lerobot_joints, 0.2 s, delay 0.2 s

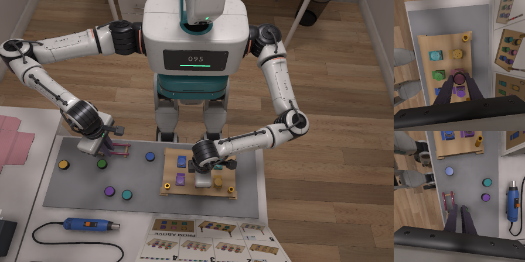R joints 107 70 -101 122 98 -91 -19, 373 -303 132, 0 0 -100, 94 -33 0, 13. L joints 80 14 -77 88 79 -100 162, 462 24 84, 0 1 -100, 100 1 0, 36. Torso joints 302. Base. Camera 706 -35 989, -43 5 -90, 2 100 5
{"right_j1.pos": 107.4, "right_j2.pos": 69.7, "right_j3.pos": -101.0, "right_j4.pos": 121.9, "right_j5.pos": 97.8, "right_j6.pos": -91.5, "right_j7.pos": -19.0, "right_grip.pos": 10, "left_j1.pos": 79.7, "left_j2.pos": 14.2, "left_j3.pos": -77.2, "left_j4.pos": 88.1, "left_j5.pos": 79.3, "left_j6.pos": -100.0, "left_j7.pos": 162.3, "left_grip.pos": 28, "t1.pos": 301.7, "forward.pos": 0.0, "left.pos": 0.0, "turn_left.pos": 0.0}

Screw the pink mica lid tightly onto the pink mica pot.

{"right_j1.pos": 107.4, "right_j2.pos": 69.8, "right_j3.pos": -101.0, "right_j4.pos": 121.9, "right_j5.pos": 97.9, "right_j6.pos": -91.5, "right_j7.pos": -19.0, "right_grip.pos": 10, "left_j1.pos": 78.8, "left_j2.pos": 14.5, "left_j3.pos": -77.5, "left_j4.pos": 88.3, "left_j5.pos": 78.6, "left_j6.pos": -99.1, "left_j7.pos": 162.6, "left_grip.pos": 22, "t1.pos": 301.7, "forward.pos": -0.2, "left.pos": 0.0, "turn_left.pos": 0.0}
